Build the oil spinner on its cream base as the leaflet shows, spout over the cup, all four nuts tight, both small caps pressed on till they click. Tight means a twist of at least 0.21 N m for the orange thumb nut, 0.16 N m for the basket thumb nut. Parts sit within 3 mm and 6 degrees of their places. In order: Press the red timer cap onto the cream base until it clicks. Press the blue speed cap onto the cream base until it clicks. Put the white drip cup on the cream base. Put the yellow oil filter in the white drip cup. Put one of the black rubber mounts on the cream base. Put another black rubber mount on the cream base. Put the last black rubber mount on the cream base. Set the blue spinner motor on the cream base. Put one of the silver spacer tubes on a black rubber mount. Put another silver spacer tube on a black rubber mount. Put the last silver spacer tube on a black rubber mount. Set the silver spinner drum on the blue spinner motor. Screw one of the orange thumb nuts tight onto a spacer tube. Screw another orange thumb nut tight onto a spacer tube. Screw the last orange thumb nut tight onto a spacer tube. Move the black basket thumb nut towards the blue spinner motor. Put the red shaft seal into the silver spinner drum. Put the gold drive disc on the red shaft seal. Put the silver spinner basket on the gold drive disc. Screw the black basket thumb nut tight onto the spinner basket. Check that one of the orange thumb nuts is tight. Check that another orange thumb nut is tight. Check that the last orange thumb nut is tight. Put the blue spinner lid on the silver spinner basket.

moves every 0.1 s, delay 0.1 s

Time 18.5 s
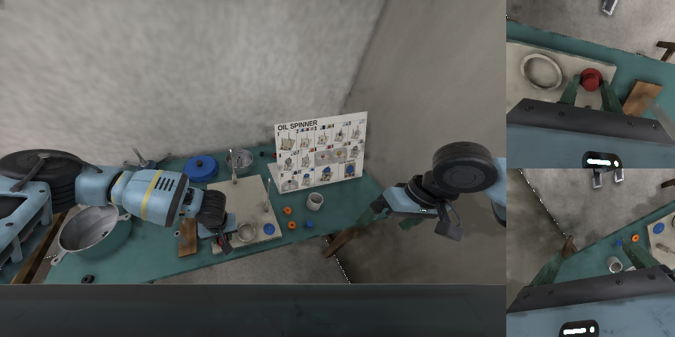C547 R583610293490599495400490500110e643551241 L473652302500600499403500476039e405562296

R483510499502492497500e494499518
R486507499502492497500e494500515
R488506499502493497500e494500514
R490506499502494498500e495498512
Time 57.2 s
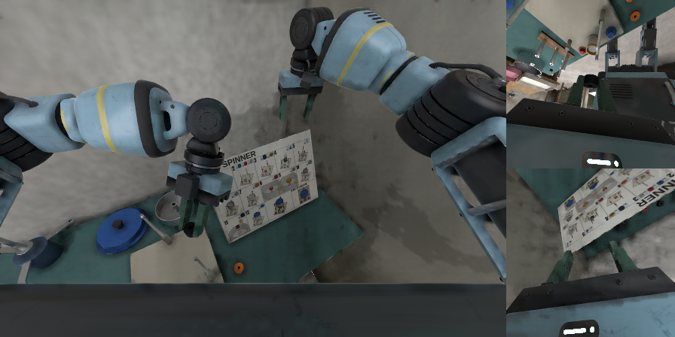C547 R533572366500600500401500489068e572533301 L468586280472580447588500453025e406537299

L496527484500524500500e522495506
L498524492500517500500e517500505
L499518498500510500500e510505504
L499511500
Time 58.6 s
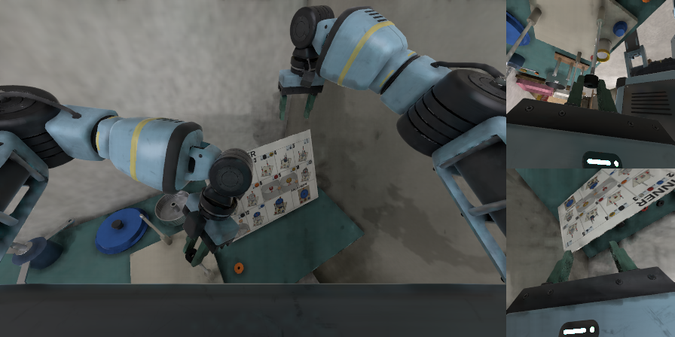C547 R533572366500600500401500489068e572533301 L467600273455580459567500426025e417538302

L500505500
L500505500
L501505500
L501505500
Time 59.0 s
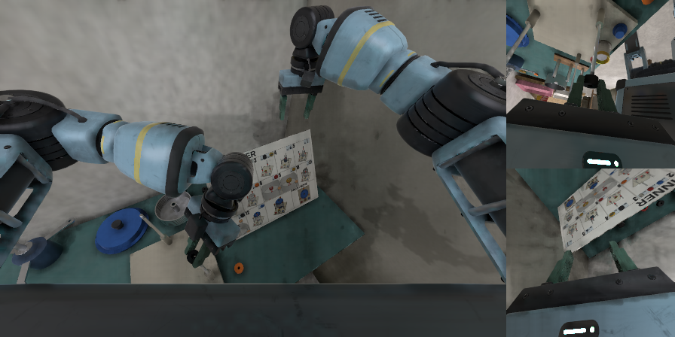C547 R533572366500600500401500489068e572533301 L467602273455580459567500426025e417539302

L500504500
hold
L500501500
hold
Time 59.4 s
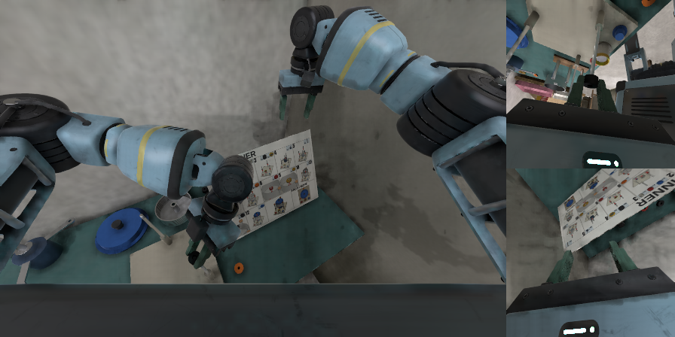C547 R533572366500600500401500489068e572533301 L467604273455580459567500426025e417540302

hold
L500508500
L500517500
L499526500e504513501
L499530500e504514501
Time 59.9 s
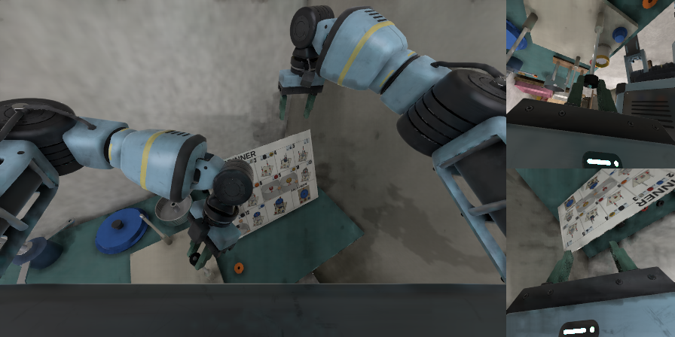C547 R533572366500600500401500489068e572533301 L467607273455579459567500426025e418543302

L500532499e505518500
L500533500e505520500
L500533501e506520500
L500534501e506521499
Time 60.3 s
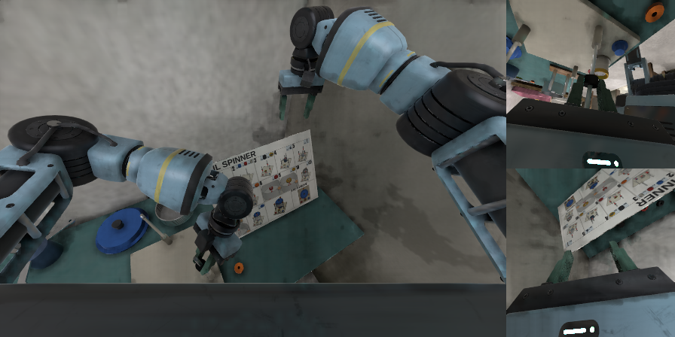C547 R533572366500600500401500489068e572533301 L467622273455580459567500426025e420550303

L500531501
L500527500
L500521500
L500513500
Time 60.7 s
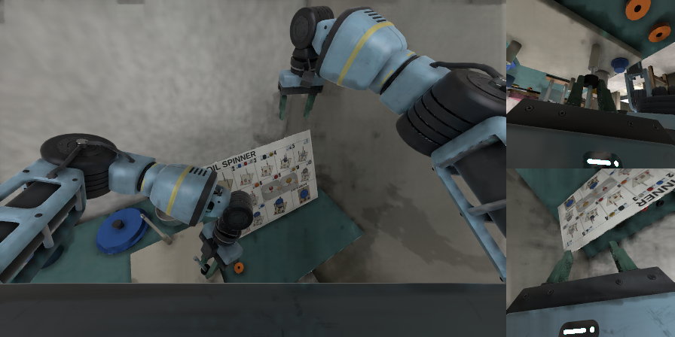C547 R533572366500600500401500489068e572533302 L467635274455580459568500426024e422559302

L500506500
L500502499500500500515
L500501499500500500513
hold
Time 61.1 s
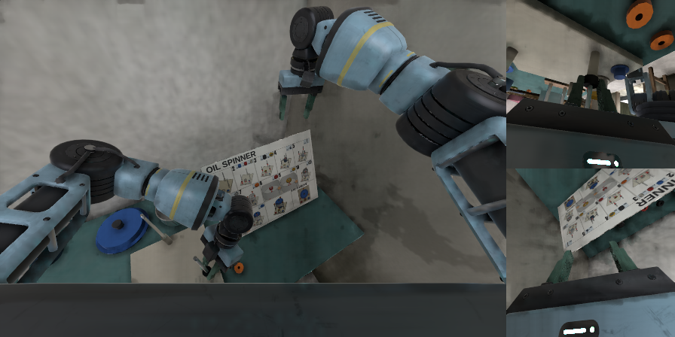C547 R533572366500600500401500489068e572533302 L467639274455580459567500426025e422561302

hold
hold
hold
Le506491503
Le513479506
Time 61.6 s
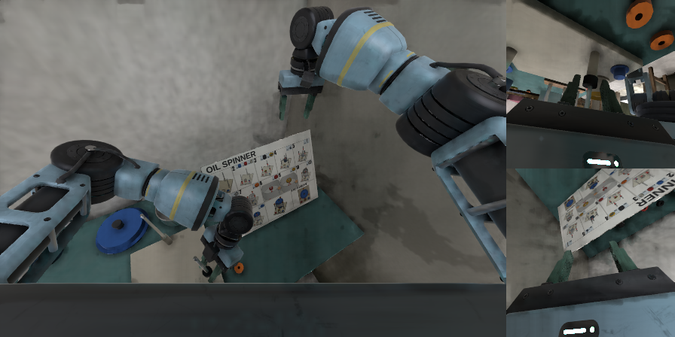C547 R533572366500600500401500489068e572533301 L467639273455580459567500426037e422562302

Le517473506
Le519472505
Le521472503
Le522474502
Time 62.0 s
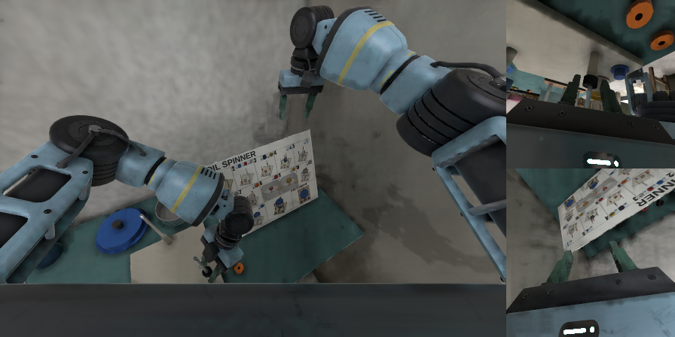C547 R533572366500600500401500489068e572533301 L467639273455580459567500426037e429551304

hold
hold
Le503497500
hold
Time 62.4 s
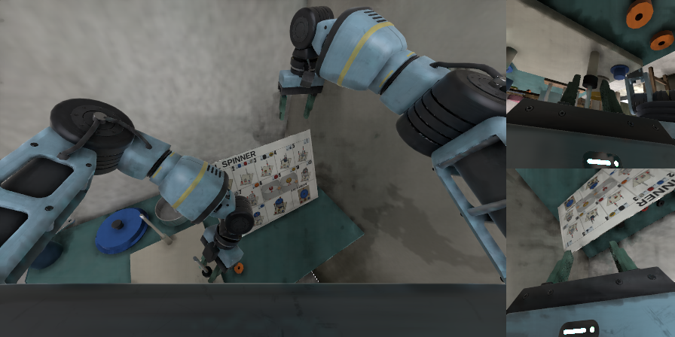C547 R533572366500600500401500489068e572533301 L467639273455580459567500426037e434544304

hold
L500490499500495500500e487500499
L501478499500489500500e474498498
L502470499500480500500e467489496
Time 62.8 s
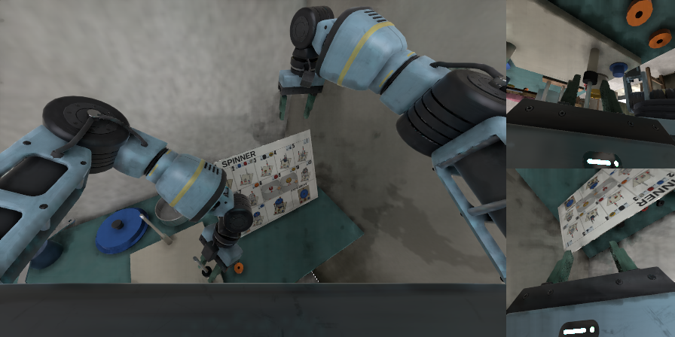C547 R533572366500600500401500489068e572533301 L467636273458580457571500430037e433543304

L502465500500472500506e464481494
L504461503500469500500e462477491
L504461505499469500500e462478488
L502462508500469500500e461479484
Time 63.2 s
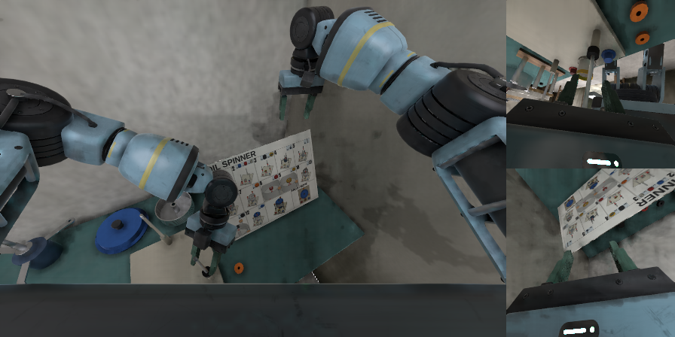C547 R533572366500600500401500489068e572533301 L468620273479580444593500465043e417536302

L501464509500469500500e460480481
L500465512499469500500e464482480
L500466515499469500500e462490478
L499467518500469500500e461497476
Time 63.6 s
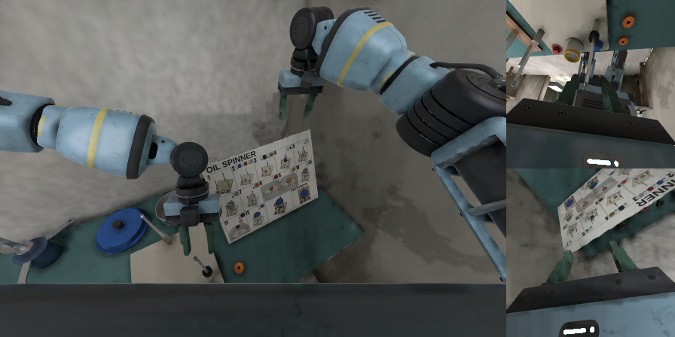C547 R533572366500600500401500489068e572533301 L469604278507580440599500512043e401527294

L498468520500469500500e466494475
L497470524499469500500e473489476
L497471528500469500500e475491476
L496474530500469500500e476500478
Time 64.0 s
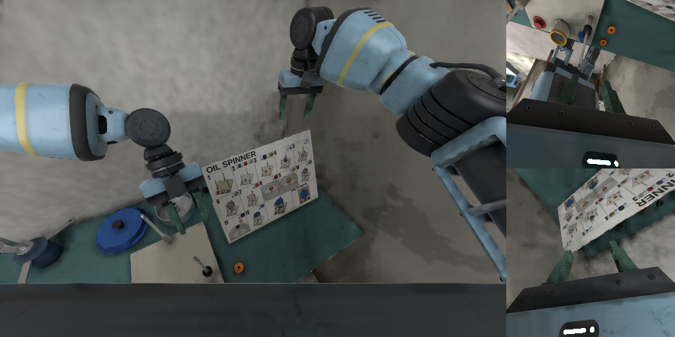C547 R533572366500600500401500489068e572533302 L468590289534580450582500557043e385523284

L495476532500469500500e479503480
L494481535500469500500e485498483
L494483537500469500500e488494484
L492487537500469500500e492493487
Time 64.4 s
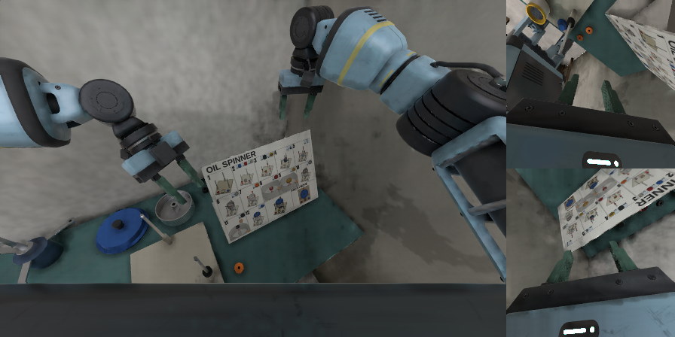C547 R533572366500600500401500489068e572533301 L466580303553580472547500588043e376522275

L490489539501469500500e493494488
L489494540500469500500e492500491
L488497541500469500500e494502495
L488501541500469500500e499497496
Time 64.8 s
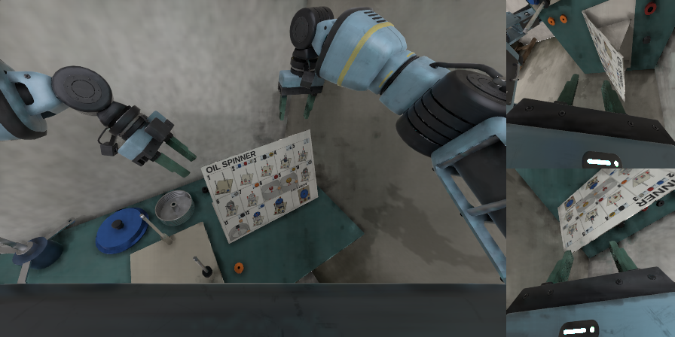C547 R533572366500600500401500489068e572533301 L462576321560580499501501600043e373521270

L488506541500469500500e501496500
L487512539500469501500e502499503
L486514538501468501500e503503506
L487519535501468500500e504505509
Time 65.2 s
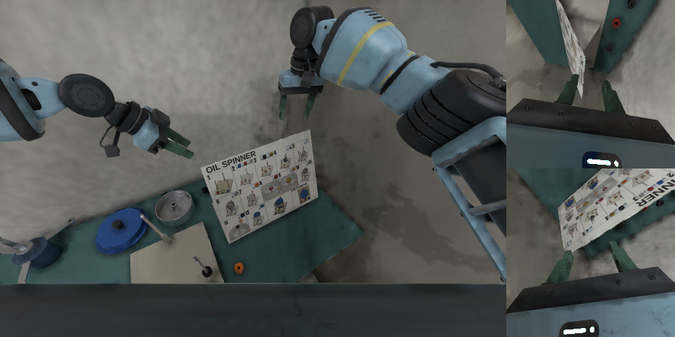C547 R533572366500600500401500489068e572533301 L456579339554580527455500589043e373520270

Re501501500 L489523531500469500500e509502512
Re500499499 L490525527500470500500e510505515
L492527523500471500500e510515517
L491532519500470501500e508527518
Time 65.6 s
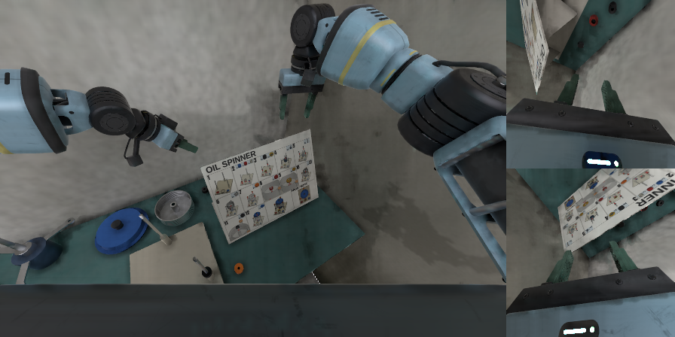C547 R533571366500600500401500489068e572533301 L451589352536580548420501560043e376522274

L491535517500469501500e510528519
L491538513500469500500e516524521
L493539508501470501500e519521521
L497543503501480501500e517524518
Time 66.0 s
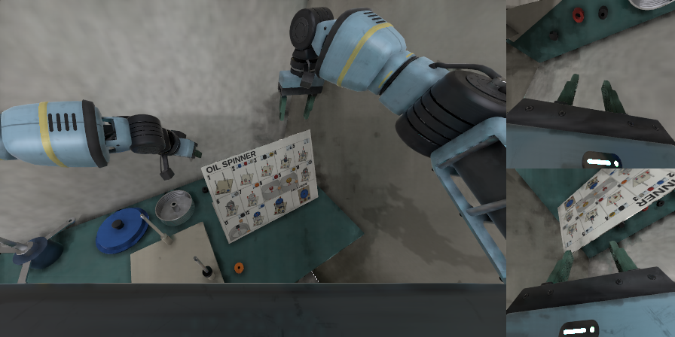C547 R533572366500600500401500489068e572534301 L447605359511580559402501518043e381533283

L500552500500492500500e512529513
L500555499500498500500e510531509
L500554499e510531507
L500552499e510530506
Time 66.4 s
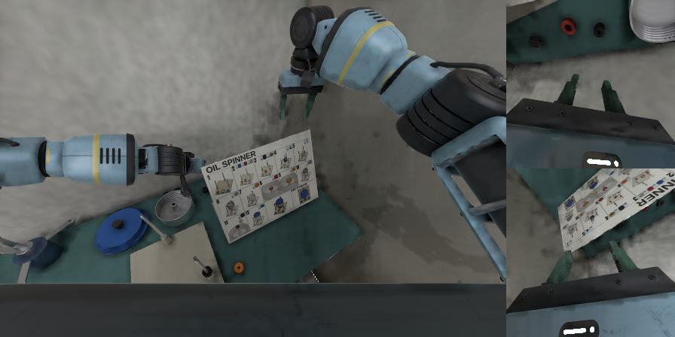C547 R533572366500600500401500489068e572533301 L447626360503580560400500505043e388545289

L500547500e510528504
L500534500
L500524499
L501515498
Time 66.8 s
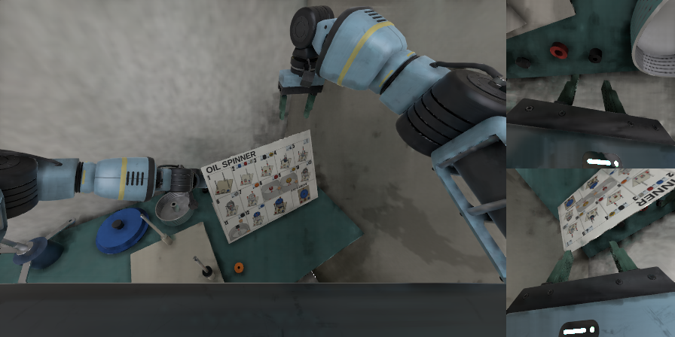C547 R533572366500600500401500489068e572533301 L447645360503580560400500505043e392557291

L501506500
hold
hold
hold
L499507500
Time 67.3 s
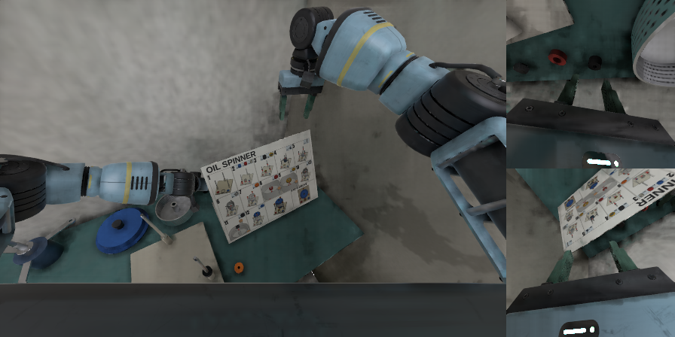C547 R533572366500600500401500489068e572533302 L447648360503580560400500505043e393560291

L499515500
L499519499
L500518499
L499514500e505507502
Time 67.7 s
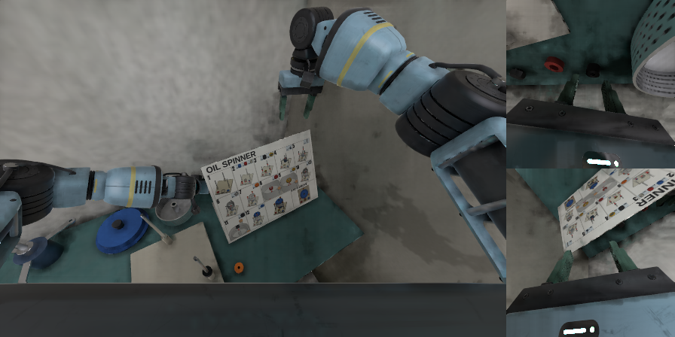C547 R533572366500600500401500489068e572533302 L447653360503580560400500505043e394563291

L499509501
L500504500
hold
hold
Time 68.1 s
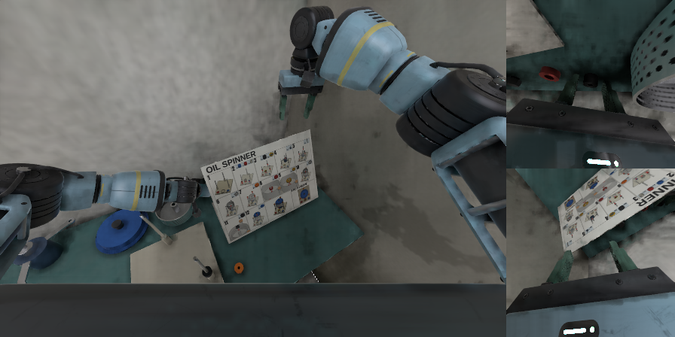C547 R533572366500600500401500489068e572533301 L447657359503580560400500505043e395566291

L500501500500500500460
L500501500500500500460
L500500500500500500463
hold
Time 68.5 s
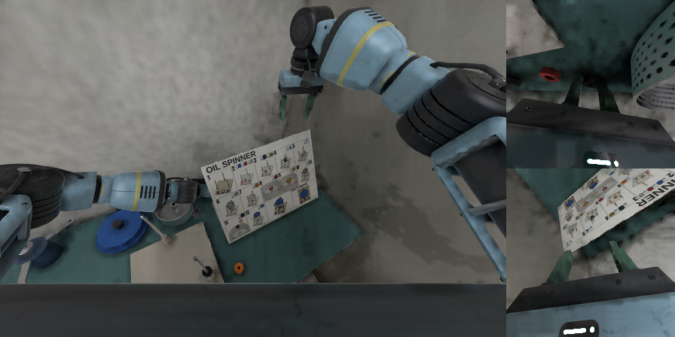C547 R533572366500600500401500489068e572533301 L447657359503580560400500505024e395566291

hold
hold
L500487501
L500472501
L500458501e490472500
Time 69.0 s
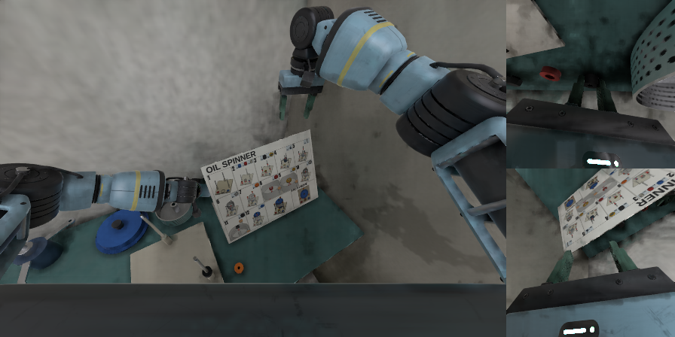C547 R533572366500600500401500489068e572533301 L447655359503580560400500505023e395565291

L500450501e490466499
L501445502e489465497
L501445501e490467496
L500447499e490468494
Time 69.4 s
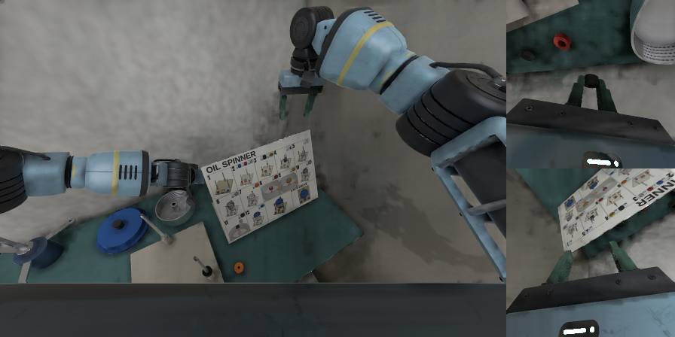C547 R533572366500600500401500489068e572533302 L447634360503580560400500505023e390551290

L501446499e492468493
L506447498500502500500e495470494
L514450498500504500500e499473496
L524454500499504500500e510475503
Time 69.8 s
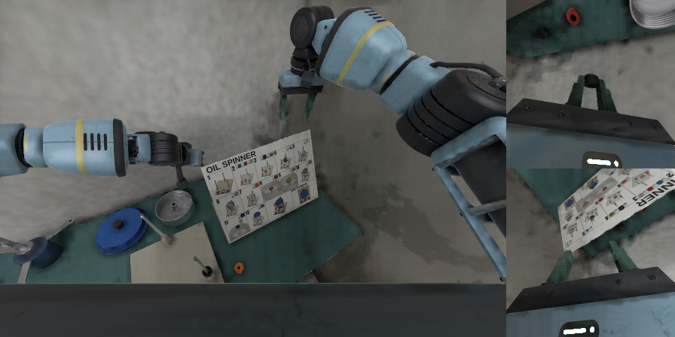C547 R533572366500600500401500489068e572533301 L448610359504580560400500507023e386537287

L533459502500503501500
L536472501500503501500
L534483500500503500500
L526491500
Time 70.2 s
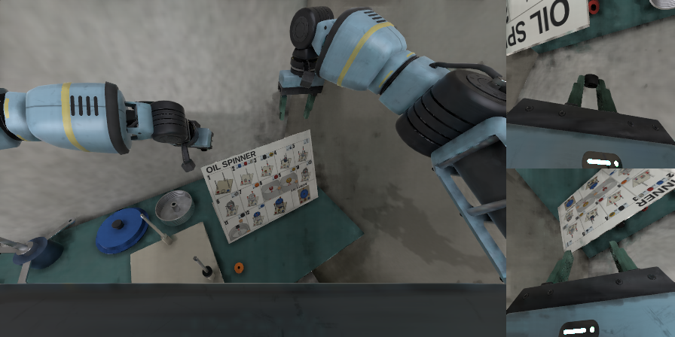C547 R533572366500600500401500489068e572533302 L461593359506580560401499512023e392528290

L517497500
L509499501
hold
hold
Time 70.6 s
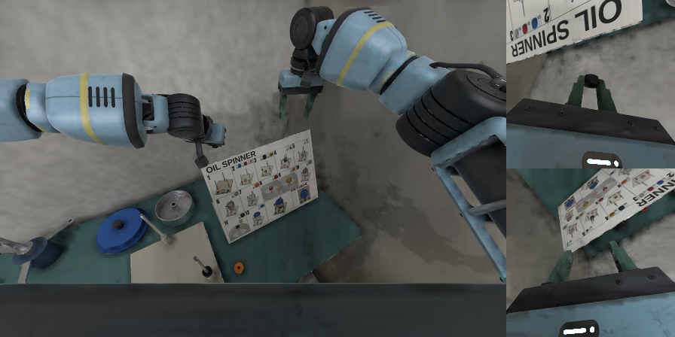C547 R533572366500600500401500489068e572533301 L469591359508580560401500513023e398527293

L500500499500501500500
hold
L500500500
B499501500
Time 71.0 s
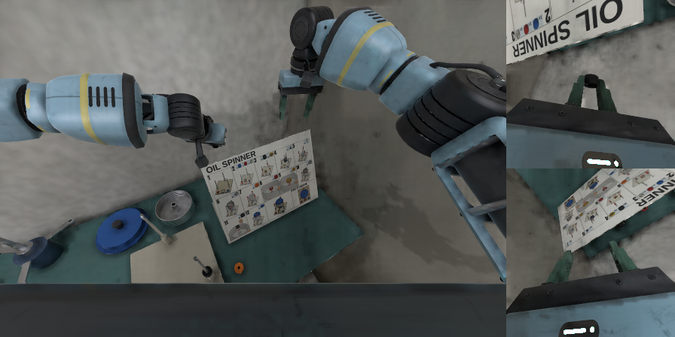C547 R533572366500600500401500489068e572533301 L470591359508580559401500514023e398527293

B498502500
B496505500
L499500500 B494509500
Le501497500 B491513500
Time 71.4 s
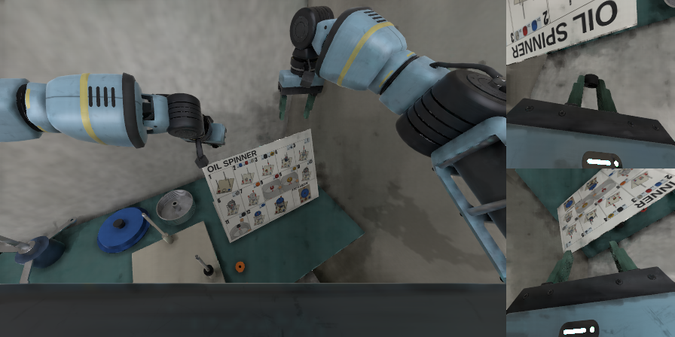C547 R533572366500600500401500489068e572533302 L469591359508580559401499514023e398527293

B488517500
B486520500
B484523500
B482526501
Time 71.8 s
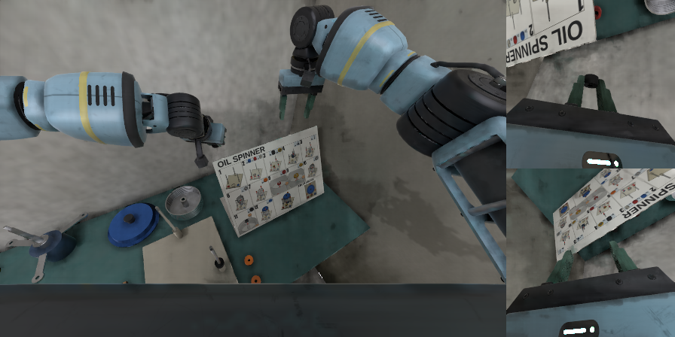C547 R533572366500600500401500489068e573533302 L469591359508580560401499514023e399526294

B480528501
B478530500
B477533500
B476535500
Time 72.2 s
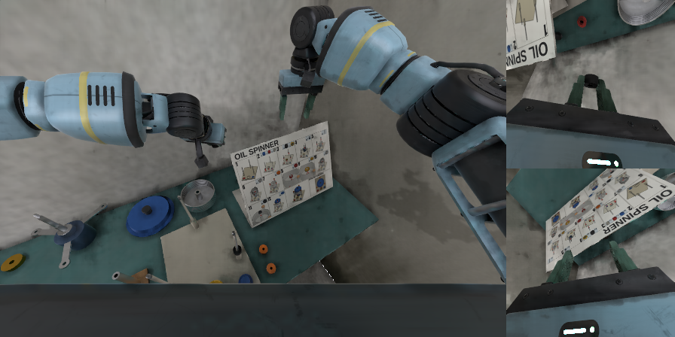C547 R533572366500600500401500489068e574533303 L469591359508580559401500514023e400526294

B475536500
B474537500
B474538500
B473538500
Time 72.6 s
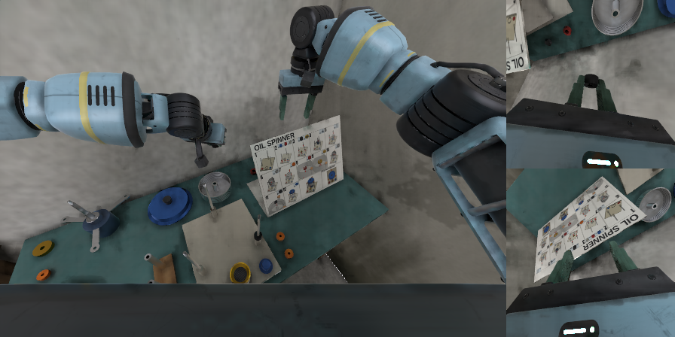C547 R533572366500600500401500489068e574533303 L469591359508580559401500514023e400526294

B473538500
B474537501
B475536501
B475535500
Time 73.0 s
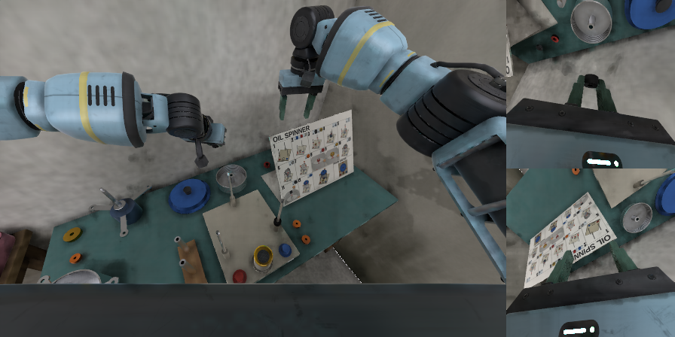C547 R533572366500600500401500489068e574533303 L469591359508580560401500514023e400526295

B476534500
B478532500
B479530500
B481527500
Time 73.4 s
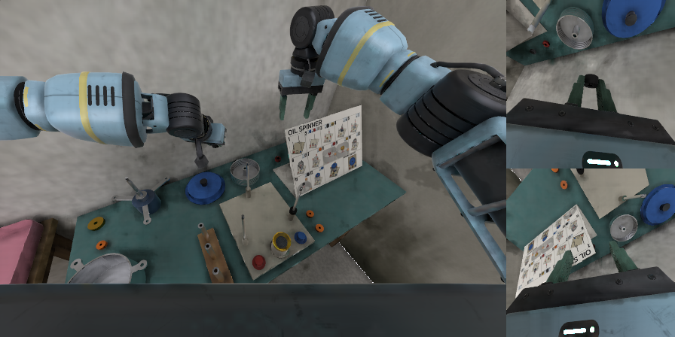C547 R533572366500600500401500489068e574533303 L470591359508580560401500514023e400526294

B483524500
L501500500 B485521500
B488518500
B490514500
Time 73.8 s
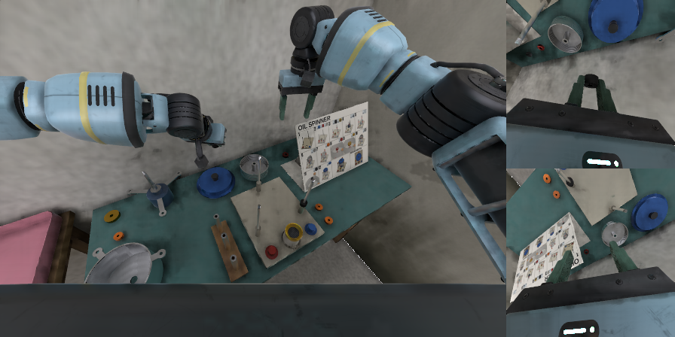C547 R533572366500600500401500489068e573533302 L470591359508580560401500514023e399526294

B492511500
B495507500
B498503500
hold
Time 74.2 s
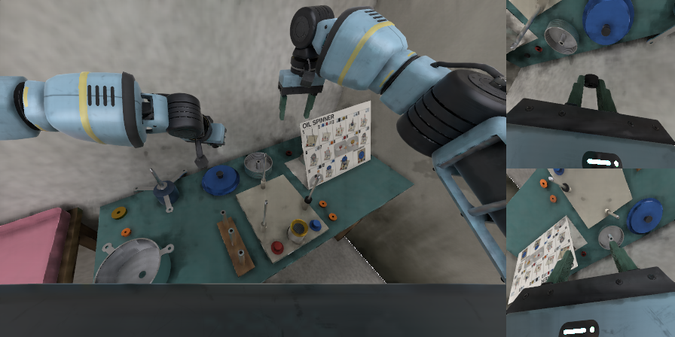C547 R533572366500600500401500489068e573533302 L470591359508580560401500514023e399526293

hold
hold
hold
L512500500500501500500
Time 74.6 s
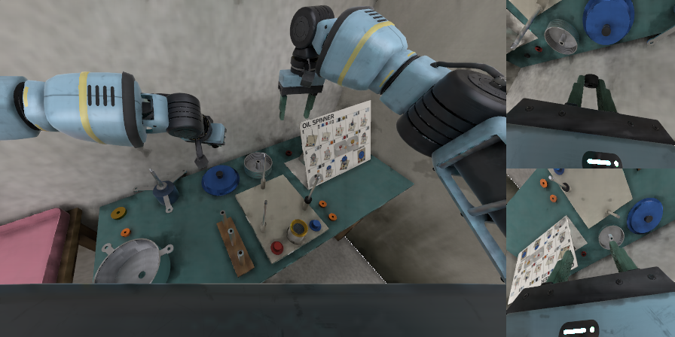C547 R533572366500600500401500489068e572533301 L469591359508580559401500514023e398526293

L528500500500503500500
L543501501500505500500
L552501502500506500500e538500515
L556503502500506500500e544501515
